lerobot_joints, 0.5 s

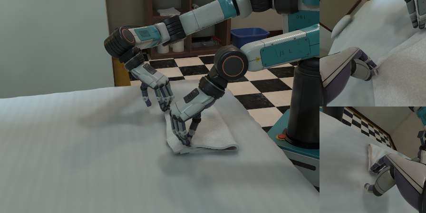R joints 81 51 -45 73 102 -99 -86, 624 -314 29, 0 0 -100, -24 97 0, 46, tips 15 17 122, 21 78 123, 4 78 123, -13 78 120, -27 80 107. L joints 116 4 -105 59 92 -41 11, 759 -126 36, -1 0 -100, -69 73 0, 0, tips 15 -41 124, 21 -58 122, 4 -52 125, -12 -48 120, -27 -54 107. Torso joints 37. Camera 1405 294 490, -72 -55 -43, -59 80 -5
{"right_j1.pos": 80.8, "right_j2.pos": 51.0, "right_j3.pos": -44.9, "right_j4.pos": 73.0, "right_j5.pos": 102.3, "right_j6.pos": -98.8, "right_j7.pos": -86.4, "right_grip.pos": 49, "right_thumb_x.pos": 15.1, "right_thumb_y.pos": 17.4, "right_thumb_z.pos": 121.8, "right_index_x.pos": 20.9, "right_index_y.pos": 78.4, "right_index_z.pos": 122.8, "right_middle_x.pos": 4.2, "right_middle_y.pos": 77.9, "right_middle_z.pos": 122.9, "right_ring_x.pos": -12.6, "right_ring_y.pos": 78.2, "right_ring_z.pos": 119.6, "right_little_x.pos": -27.4, "right_little_y.pos": 80.3, "right_little_z.pos": 106.7, "left_j1.pos": 115.9, "left_j2.pos": 4.3, "left_j3.pos": -105.2, "left_j4.pos": 59.0, "left_j5.pos": 92.4, "left_j6.pos": -40.8, "left_j7.pos": 10.6, "left_grip.pos": 0, "left_thumb_x.pos": 15.5, "left_thumb_y.pos": -40.6, "left_thumb_z.pos": 123.6, "left_index_x.pos": 21.2, "left_index_y.pos": -58.2, "left_index_z.pos": 121.9, "left_middle_x.pos": 3.9, "left_middle_y.pos": -52.4, "left_middle_z.pos": 124.7, "left_ring_x.pos": -12.3, "left_ring_y.pos": -47.9, "left_ring_z.pos": 119.7, "left_little_x.pos": -27.3, "left_little_y.pos": -54.1, "left_little_z.pos": 106.9, "t1.pos": 37.2}

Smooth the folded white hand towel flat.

{"right_j1.pos": 80.8, "right_j2.pos": 51.0, "right_j3.pos": -44.9, "right_j4.pos": 73.0, "right_j5.pos": 102.3, "right_j6.pos": -98.8, "right_j7.pos": -86.4, "right_grip.pos": 49, "right_thumb_x.pos": 15.1, "right_thumb_y.pos": 17.4, "right_thumb_z.pos": 121.8, "right_index_x.pos": 20.6, "right_index_y.pos": 78.7, "right_index_z.pos": 122.9, "right_middle_x.pos": 4.3, "right_middle_y.pos": 77.0, "right_middle_z.pos": 122.5, "right_ring_x.pos": -12.6, "right_ring_y.pos": 78.5, "right_ring_z.pos": 119.7, "right_little_x.pos": -27.3, "right_little_y.pos": 80.5, "right_little_z.pos": 106.9, "left_j1.pos": 115.0, "left_j2.pos": 2.1, "left_j3.pos": -103.6, "left_j4.pos": 54.0, "left_j5.pos": 94.1, "left_j6.pos": -42.0, "left_j7.pos": 6.9, "left_grip.pos": 0, "left_thumb_x.pos": 15.0, "left_thumb_y.pos": -43.1, "left_thumb_z.pos": 122.2, "left_index_x.pos": 21.3, "left_index_y.pos": -59.4, "left_index_z.pos": 122.5, "left_middle_x.pos": 3.8, "left_middle_y.pos": -47.6, "left_middle_z.pos": 122.9, "left_ring_x.pos": -12.3, "left_ring_y.pos": -48.1, "left_ring_z.pos": 119.6, "left_little_x.pos": -28.0, "left_little_y.pos": -49.7, "left_little_z.pos": 106.5, "t1.pos": 37.1}
